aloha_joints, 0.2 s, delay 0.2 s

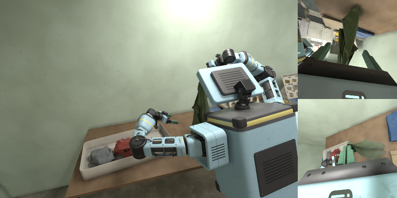R joints 150 29 -75 95 94 -83 -98, 483 -53 605, 67 35 -66, 4 -90 -44, 2. L joints 96 71 -73 106 141 -59 -66, 463 222 291, 6 -89 -46, 100 6 0, 100. Torso joints 453. Base. Camera -428 635 906, 89 -23 -40, -29 -95 -9
[1.675, 1.235, -1.267, 1.856, 2.457, -1.031, -1.148, 0.91, 2.617, 0.504, -1.314, 1.665, 1.640, -1.450, -1.705, 0.02, 0.453, 0.000, 0.000, 0.000]

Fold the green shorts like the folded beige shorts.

[1.675, 1.235, -1.267, 1.856, 2.457, -1.030, -1.149, 0.91, 2.699, 0.435, -1.281, 1.484, 1.680, -1.512, -1.906, 0.00, 0.454, 0.000, 0.000, 0.000]
